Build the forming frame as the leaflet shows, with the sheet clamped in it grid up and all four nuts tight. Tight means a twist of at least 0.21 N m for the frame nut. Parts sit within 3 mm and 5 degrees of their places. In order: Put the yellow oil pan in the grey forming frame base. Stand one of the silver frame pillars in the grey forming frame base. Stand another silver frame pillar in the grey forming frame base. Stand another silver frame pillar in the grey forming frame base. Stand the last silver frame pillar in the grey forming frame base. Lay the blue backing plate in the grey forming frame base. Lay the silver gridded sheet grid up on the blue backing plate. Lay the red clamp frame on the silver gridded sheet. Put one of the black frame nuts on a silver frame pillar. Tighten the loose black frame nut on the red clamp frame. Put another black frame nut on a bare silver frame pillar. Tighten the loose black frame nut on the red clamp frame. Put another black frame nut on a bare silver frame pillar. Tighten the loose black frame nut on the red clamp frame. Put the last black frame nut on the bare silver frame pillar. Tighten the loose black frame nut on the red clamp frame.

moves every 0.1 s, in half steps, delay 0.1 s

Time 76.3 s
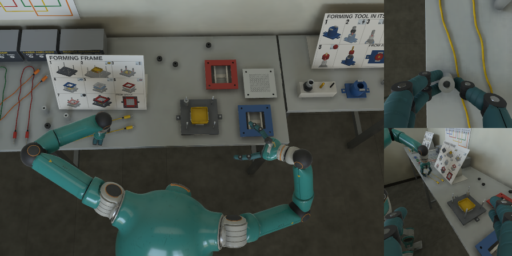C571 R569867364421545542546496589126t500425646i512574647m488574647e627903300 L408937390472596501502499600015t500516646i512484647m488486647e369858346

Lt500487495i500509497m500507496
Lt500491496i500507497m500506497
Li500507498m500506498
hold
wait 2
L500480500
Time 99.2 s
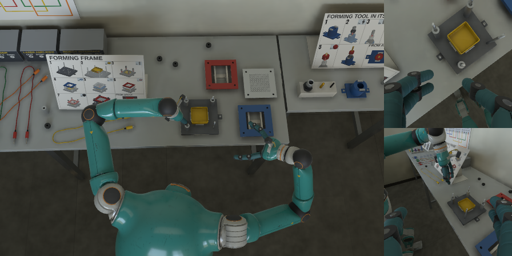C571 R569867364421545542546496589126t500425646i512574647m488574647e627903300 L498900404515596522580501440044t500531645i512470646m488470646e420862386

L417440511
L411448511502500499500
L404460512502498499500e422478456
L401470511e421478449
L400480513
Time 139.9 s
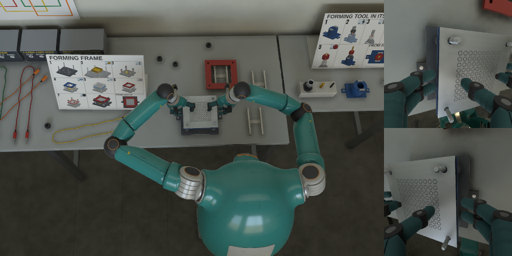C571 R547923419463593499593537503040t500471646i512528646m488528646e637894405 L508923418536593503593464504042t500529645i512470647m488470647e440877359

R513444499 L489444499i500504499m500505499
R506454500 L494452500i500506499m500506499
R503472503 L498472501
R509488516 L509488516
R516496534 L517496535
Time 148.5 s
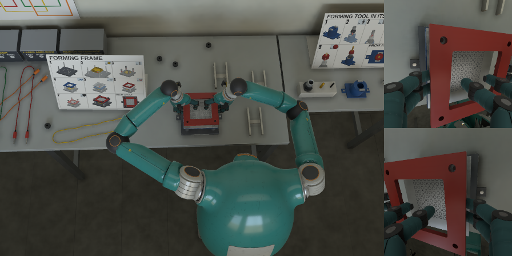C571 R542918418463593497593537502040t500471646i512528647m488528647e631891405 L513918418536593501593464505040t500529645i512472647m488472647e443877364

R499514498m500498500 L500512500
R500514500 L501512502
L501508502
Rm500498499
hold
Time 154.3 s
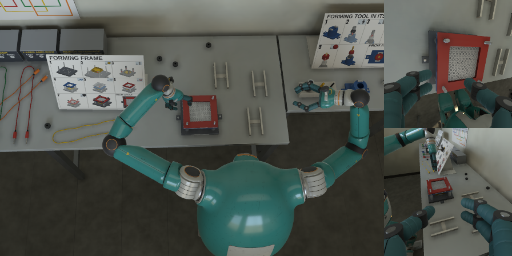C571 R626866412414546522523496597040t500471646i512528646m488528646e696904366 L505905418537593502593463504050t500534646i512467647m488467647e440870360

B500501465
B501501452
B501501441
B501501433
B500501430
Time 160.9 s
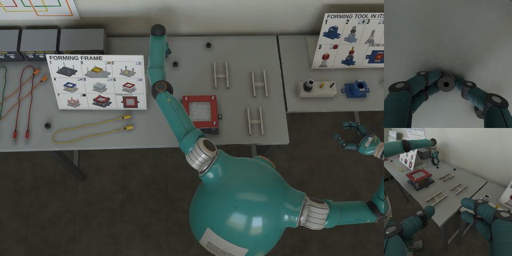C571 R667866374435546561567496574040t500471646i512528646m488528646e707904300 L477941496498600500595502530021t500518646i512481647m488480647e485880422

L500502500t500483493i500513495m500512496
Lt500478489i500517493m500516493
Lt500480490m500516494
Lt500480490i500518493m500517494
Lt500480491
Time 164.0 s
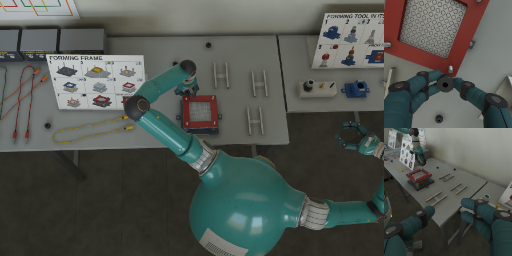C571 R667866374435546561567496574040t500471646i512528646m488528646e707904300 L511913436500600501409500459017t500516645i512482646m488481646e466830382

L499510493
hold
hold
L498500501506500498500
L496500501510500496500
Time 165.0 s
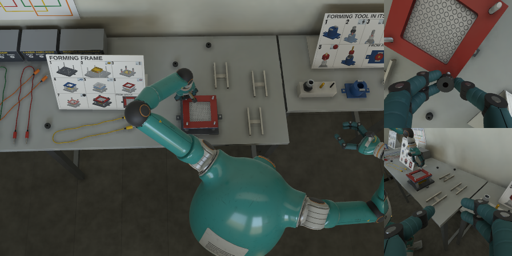C571 R667866374435546561567496574040t500471646i512528646m488528646e707904300 L510915433505599509414509449017t500516645i512482646m488482646e467824375

L500508500501500502500
hold
hold
hold
L501510502
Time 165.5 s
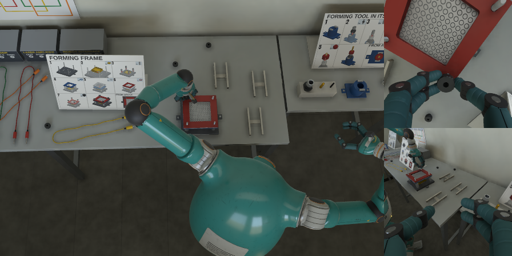C571 R667866374435546561567496574040t500471646i512528646m488528646e707904300 L510917433504599510414509449017t500516645i512483646m488482646e467825376

L501518502
L500516500
L500508500
L502504499500506500500
L502502499502514499500
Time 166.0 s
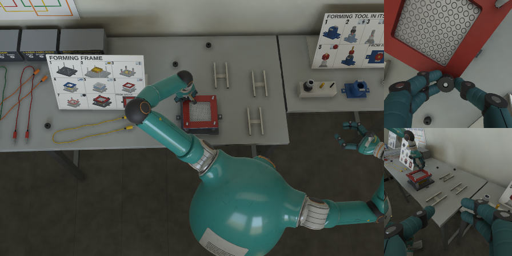C571 R667866374435546561567496574040t500471646i512528646m488528646e707904300 L510920433504599509414508449017t500516645i512483646m488482646e467825377

L500502500500530497500
L501502502499552498500e486518502
L500500503500580500500
L500500503502602499500
L501500504500612497500
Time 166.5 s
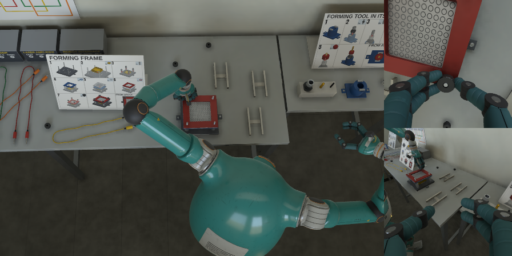C571 R667867374435546561567497574040t500471646i512528646m488528646e707904300 L509920434507600507401508487017t500516645i512483646m488482646e464828378

L501500504500614497500
L502500506500614497500
L502500506500614497500
L502500506500614497500e493530525
L504498505502614499500
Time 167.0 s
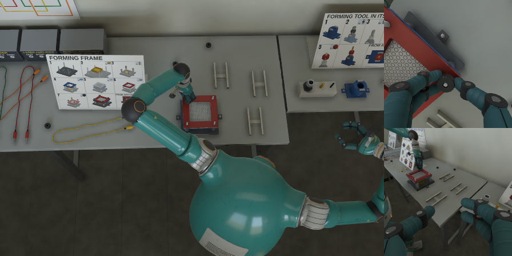C571 R667866374435546561567496574040t500471646i512528646m488528646e707904300 L510920435509599496441509580017t500516645i512483646m488482646e462835382

L504498505502614499500
L504500505500614497500
L505498503500614497500
L504498502502614499500
L504498502502614499500
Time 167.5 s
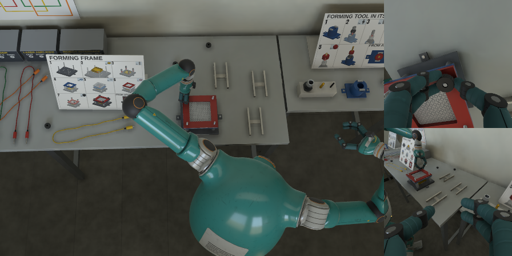C571 R667866374435546561567496574040t500471646i512528646m488528646e707904300 L511920435501599489542509590017t500516645i512482646m488482646e462841389

L503498500502612499500
L503498500502614499500
L503498500500614500500
L502498499500614500500
L502498499502614499500e495498491
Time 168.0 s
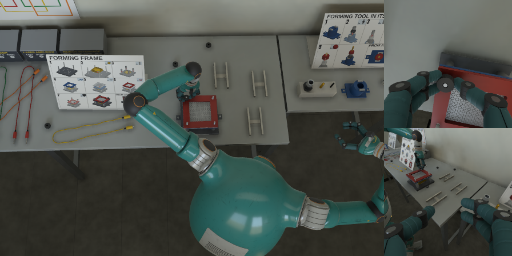C571 R667866374435546561567496574040t500471646i512528646m488528646e707904300 L511920434491599494599509505017t500516645i512483646m488482646e462843391

L500498497502614499500
L499500498502614499500
L499500498500614500500
L499498498500614500500
L497500500500614497500
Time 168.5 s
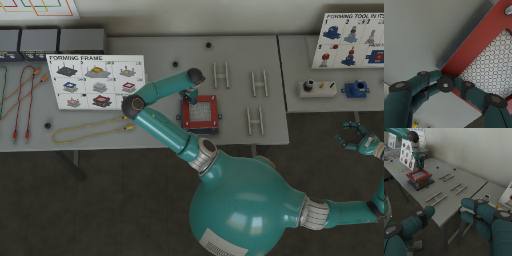C571 R667866374435546561567496574040t500471646i512528646m488528646e707904300 L511920433490599505552509415017t500516645i512483646m488482646e461841387

L497500500500614497500
L497498500502614499500e492492472
L496498501502606499500
L498498501502566499500
hold
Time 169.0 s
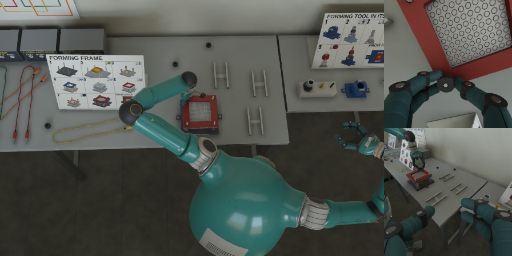C571 R667866374435546561567496574040t500471646i512528646m488528646e707904300 L510920433499599510452509413017t500516645i512483646m488482646e459837380

L501498502500504500500
hold
hold
L501498502499494498500t500485494i500513496m500512496
L501498502496490501500t500495498i500504499m500504499
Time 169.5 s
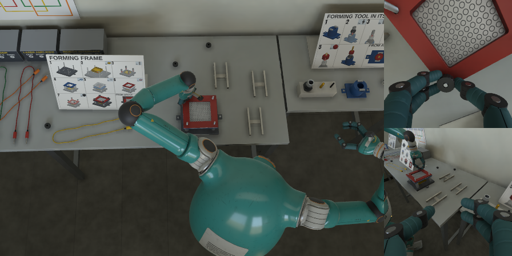C571 R667866374435546561567496574040t500471646i512528646m488528646e707904300 L510920433500599510443508418017t500516645i512483646m488482646e459837379

L503498503496478501500t500501500i500499500m500499500
L503498503494462500500t500502500i500498500m500498500
L501496502494432500500t500502500i500496500m500496500
L501498502493402501500t500503500i500495500m500496500
L503498503493388498500t500506499i500495500m500496500
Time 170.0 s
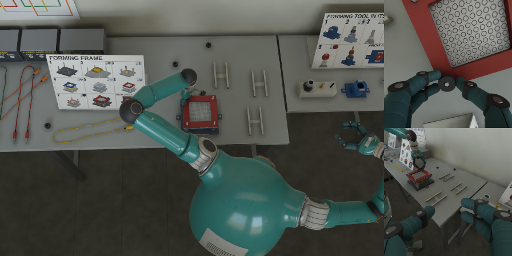C571 R667866374435546561567496574040t500471646i512528646m488528646e707904300 L510920433498600505472505404023t500520646i512481647m488480646e460838382

L501498502496386498500i500497500m500498500
L501500502497386500500t500503499
L501500502498386501500e500506506
L501500502500386500500
L501500502500386500500
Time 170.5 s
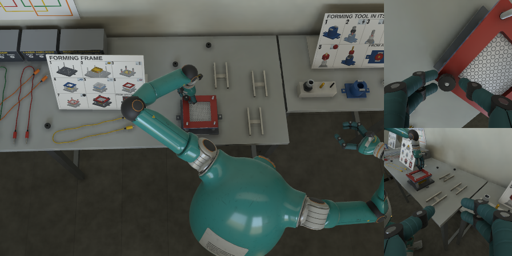C571 R667867374435546561567496574040t500471646i512528646m488528646e707904300 L511920434498600499571501429032t500526645i512476647m488476646e461839385

L500500503498386501500
L500500503500386503500
L500500503500388503500
L498500501498386501500
L498500501500386500500e499498496
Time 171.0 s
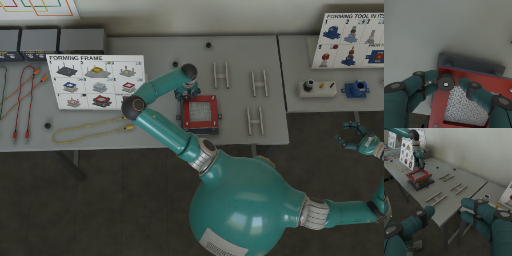C571 R667866374435546561567496574040t500471646i512528646m488528646e707904300 L511920434499600498596501529032t500525645i512476647m488476646e462838385

L498500501501388502500
L498500501500388503500
L499502498498386501500
L498500501498386501500
L497500500498386501500
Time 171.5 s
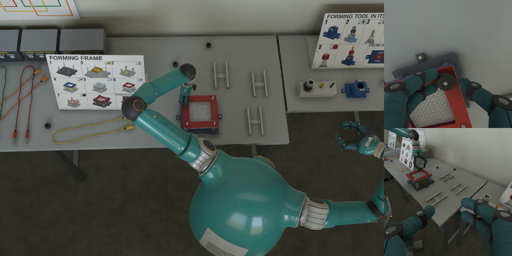C571 R667867374435546561567496574040t500471646i512528646m488528646e707904300 L511920435501600499521501598032t500525645i512476647m488476646e462837384

L497500500500386503500e500494494
L499500498500386503500
L499500498500386500500
L497500497500386500500
L499500496498386501500
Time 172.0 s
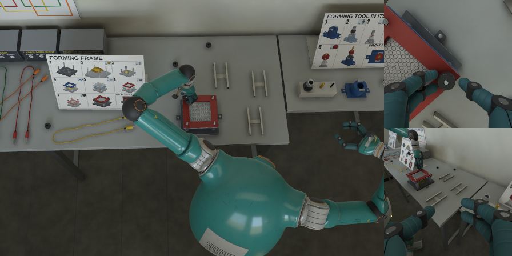C571 R667867374435546561567496574040t500471646i512528646m488528646e707904300 L510920435501600501423500564032t500525645i512476647m488476646e463834383

L500500497498386501500e504494499
L502500499500386503500
L500500497500396503500
L499500498500434500500
L500500500
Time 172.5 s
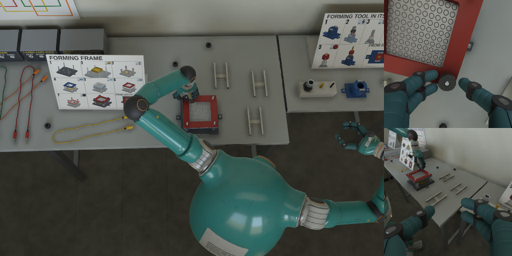C571 R667866374435546561567496574040t500471646i512528646m488528646e707904300 L510920434499600502406500466032t500525645i512476647m488476646e465831382

L500500500500496500500
hold
hold
L500500500500502500500t500497500i500504500m500504500
L500500500500504500500t500489500i500511500m500511500
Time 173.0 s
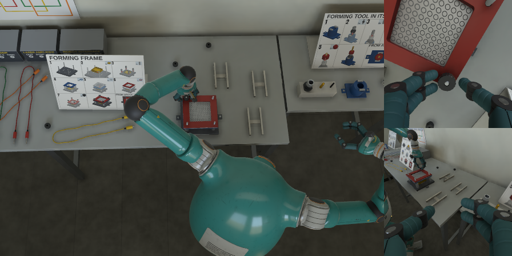C571 R667866374435546561567496574040t500471646i512528646m488528646e707904300 L510920434500600502410500456032t500525645i512476647m488477646e465831382

L500500500500504500500m500510500
L500500500500504500500t500497499i500503499m500503499
L500500500500506500500t500494497i500506497m500505497
L500500500500518500500t500488494i500510495m500509496
L498500501500556500500t500487495
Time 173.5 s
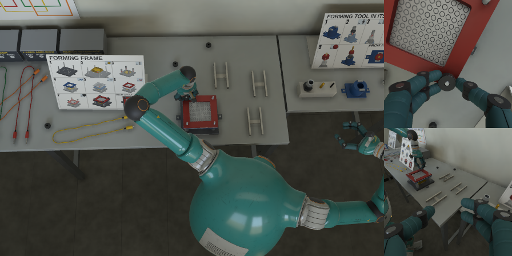C571 R667867374435546561567496574040t500471646i512528646m488528646e707904300 L510920434500600502408500461019t500519645i512483646m488483646e465831382

L500500503500596497500t500487495i500511496m500510497
L500498503500614497500
L500498503502616499500
L501498504502616499500e491516505
L501498504502618499500
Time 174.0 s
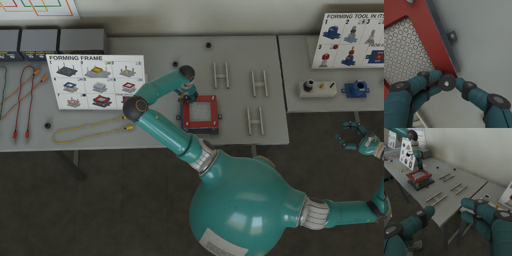C571 R667866374435546561567496574040t500471646i512528646m488528646e707904300 L510920434501600501414501550018t500518644i512483646m488483646e464833382

L503498503502618499500
L503498503502618499500
L503498503502618499500
L503498503502618499500
L504498502502616499500
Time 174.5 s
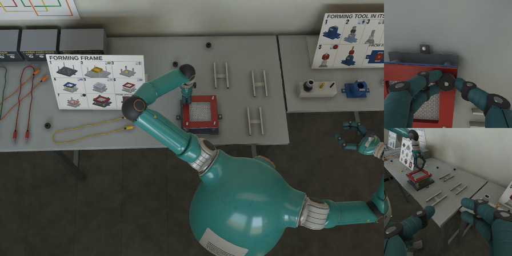C571 R667866374435546561567496574040t500471646i512528646m488528646e707904300 L510920434501600499507501600018t500518644i512483646m488483646e462836384

L503498500502618499500e495514507
L503498500502618499500
L503498500502618499500
L503498500502616499500
L503498500500616497500
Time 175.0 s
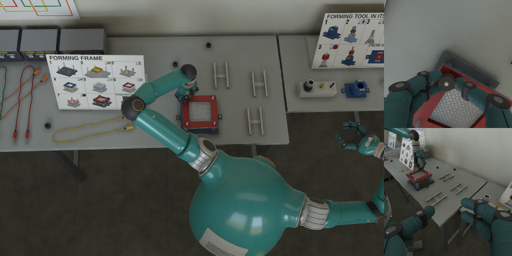C571 R667866374435546561567496574040t500471646i512528646m488528646e707904300 L511920434499600499592501539018t500518644i512483646m488483646e461838385

L502498499500618497500
L500498500502618499500m500511496
L500498500502618499500
L500498500500616497500
L500498500500616497500e495508497
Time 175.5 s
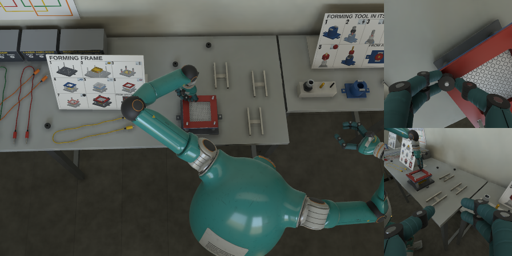C571 R667866374435546561567496574040t500471646i512528646m488528646e707904300 L511920434498600499576501435018t500518644i512483646m488483646e461839385

L500498500502618499500
L500498500502620499500
L498498501500618500500
L498498501500616500500
L498498501499608498500
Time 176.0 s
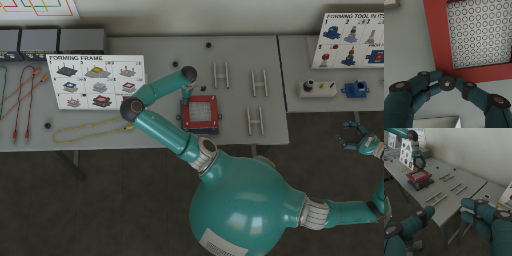C571 R667866374435546561567496574040t500471646i512528646m488528646e707904300 L510920434498600501475501403018t500518645i512483646m488484646e460839384

L498498501499568498500
L500498500500526500500
hold
hold
hold
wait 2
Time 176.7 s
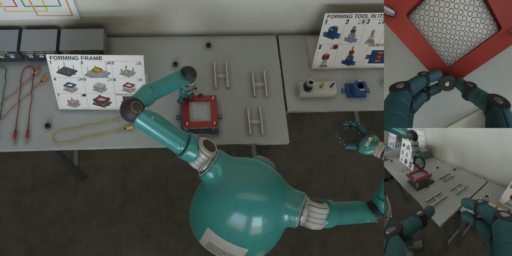C571 R667867374435546561567496574040t500471646i512528646m488528646e707904300 L510920434499600501438500421018t500518645i512483646m488484646e460839384

L500496500
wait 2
L500496500500496500500t500493498i500505499m500505499
L500496500500490500500t500499500i500501500m500501500
L500496500500480500500t500501500i500499500m500499500
L500498500500464500500t500502500i500497500m500497500
L502500499500430500500t500503499i500496499m500496499
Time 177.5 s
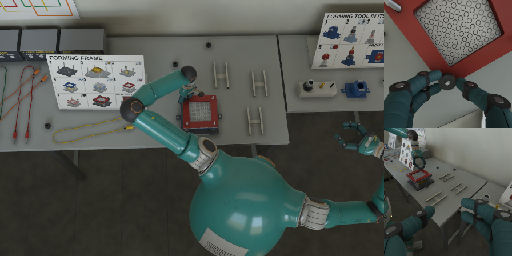C571 R667866374435546561567496574040t500471646i512528646m488528646e707904300 L510919434499600501448500415021t500520645i512482647m488482647e460839384

L502500499500400500500t500503499
L503500500498388501500i500497500e500506506
L503500500500384503500t500501500i500497500m500497500
L503502500500384503500t500501501m500497501
L502502499498384501500t500501501
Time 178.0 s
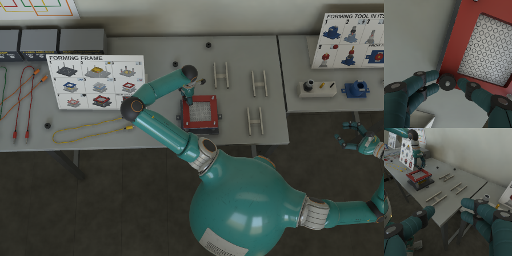C571 R667867374435546561567497574040t500471646i512528646m488528646e707904300 L511919434498600500540501408029t500523645i512477646m488478646e460839385

L501500502500384500500t500501501i500499501
L501500502501384502500
L501500502500384503500
L500500503498384501500
L500500503500384500500e499502498
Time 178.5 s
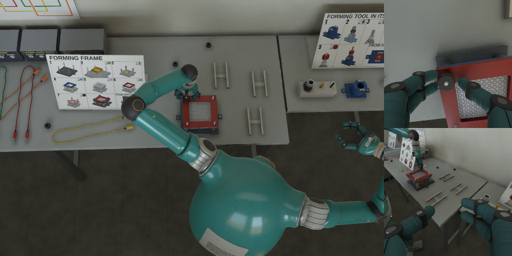C571 R667866374435546561567496574040t500471646i512528646m488528646e707904300 L511920434499600498600501494032t500525646i512476647m488476647e461838385

L500500503501384502500
L500500503498386501500
L497500503498384501500
L498500501500384503500
L499500498500384503500
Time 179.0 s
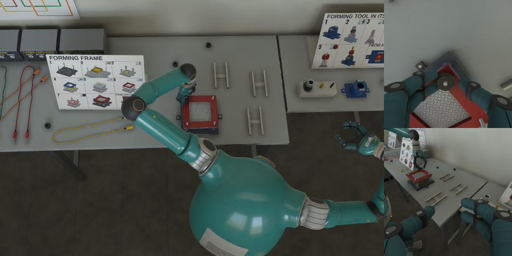C571 R667866374435546561567496574040t500471646i512528646m488528646e707904300 L511920435501600499551501586032t500525646i512476647m488476647e462838385

L497498500500384500500
L497500500500384500500
L499500498498386501500e502496496
L499500498498384501500
L497500500500384503500
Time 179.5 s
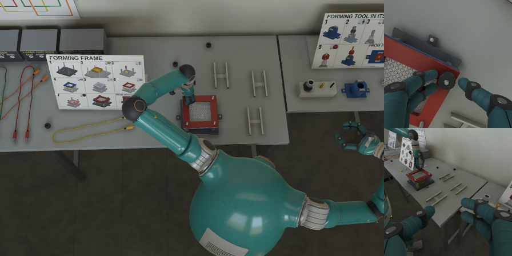C571 R667867374435546561567497574040t500471646i512528646m488528646e707904300 L510920435502600500447501585032t500525646i512476647m488476647e462835383

L497500497500384503500
L500500497498384501500
L500500497498384501500e503492497
L499500498500384500500
L500500497501392502500
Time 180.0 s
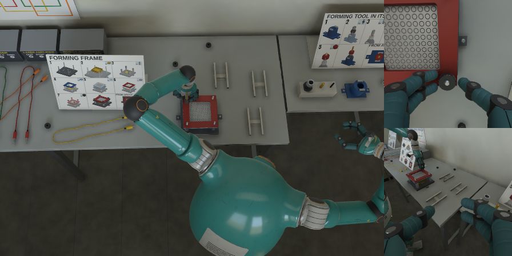C571 R667866374435546561567496574040t500471646i512528646m488528646e707904300 L510920434500600501400500492032t500525646i512476647m488476647e464832383

L502500499498432501500
hold
hold
hold
hold
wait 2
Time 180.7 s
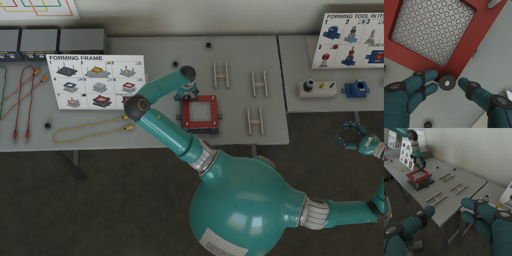C571 R667866374435546561567496574040t500471646i512528646m488528646e707904300 L510920434500600501412500453032t500525646i512476647m488476647e465831383

L500502500
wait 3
Lt500491500i500509500m500509500
L500500500500502500500t500497499i500503499m500502499
L500500500500504500500t500492497i500506498m500506498
L500500500500504500500t500499500i500506500m500505500
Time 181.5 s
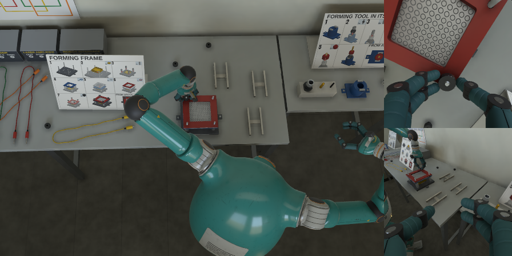C571 R667866374435546561567496574040t500471646i512528646m488528646e707904300 L510920434500600501411500454023t500520646i512480647m488481647e465831383

L500500500500506500500t500501501i500504501m500503501
L500500500500518500500t500498500i500501500m500501500
L498500501502556499500t500491497i500504498m500504498
L498500501502596499500t500485494i500508496m500508496
L500500503502614499500i500509496e489516502
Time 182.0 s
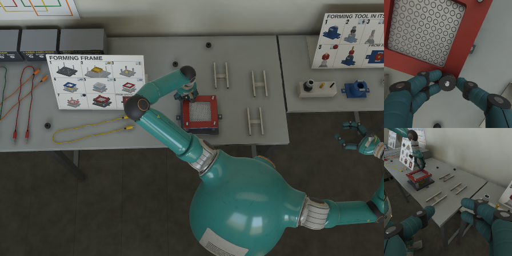C571 R667867374435546561567496574040t500471646i512528646m488528646e707904300 L510920434500600501403500474020t500519645i512482647m488482646e465831382

L501500504502616499500t500486495i500512496m500511497
L503498503502618499500
L503498503502618499500m500510497
L503498503502618499500
L503498503502618499500
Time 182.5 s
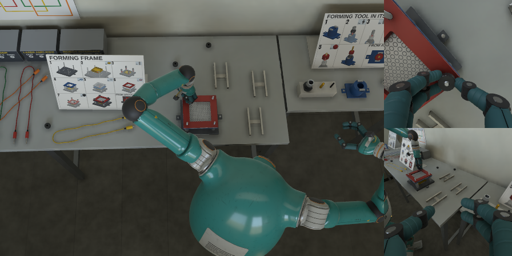C571 R667866374435546561567496574040t500471646i512528646m488528646e707904300 L510920434501600501432500574018t500518645i512483646m488483646e463834383

L503498503500618500500
L504498502500618500500
L504498502500618497500e494514505
L503498500500618497500
L503498500502618499500
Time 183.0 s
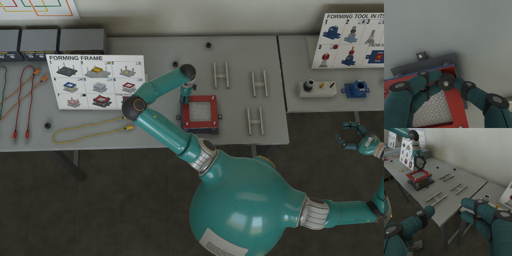C571 R667866374435546561567496574040t500471646i512528646m488528646e707904300 L511920435501600499536501593018t500517645i512482647m488483646e462837385

L503498500502618499500
L502498499500618497500
L502498499500618497500
L502498499502618499500
L502498499502618499500
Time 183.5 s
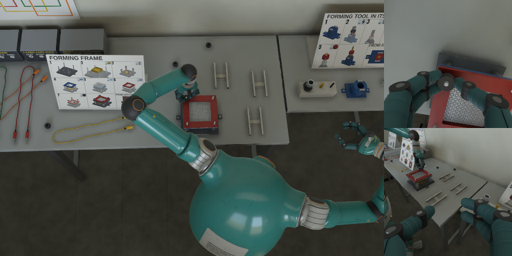C571 R667866374435546561567496574040t500471646i512528646m488528646e707904300 L511920434499600498600501509018t500517645i512482647m488483646e461838385

L500498500500618497500e496508498
L500498500500618497500
L500498500502618499500
L500500500502618499500
L498500501500618497500
